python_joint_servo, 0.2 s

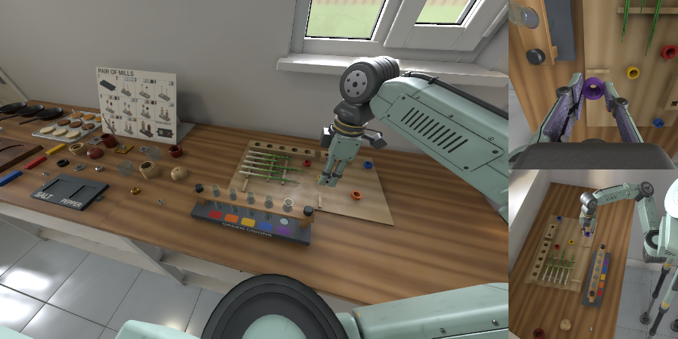R joints 77 108 -68 116 116 -101 -45, 606 -94 147, 1 -1 -100, 100 0 1, 30. Torso joints 618. Base. Camera 235 20 500, 68 18 -71, 25 -97 0
arm.servo_j([1.337, 1.891, -1.184, 2.026, 2.024, -1.755, -0.781])
arm.gripper.move(0.030)
torso.move(0.618)
base.move(0.000, 0.000, 0.000)

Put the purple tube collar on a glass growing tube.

arm.servo_j([1.348, 1.926, -1.111, 2.122, 2.121, -1.745, -0.668])
arm.gripper.move(0.025)
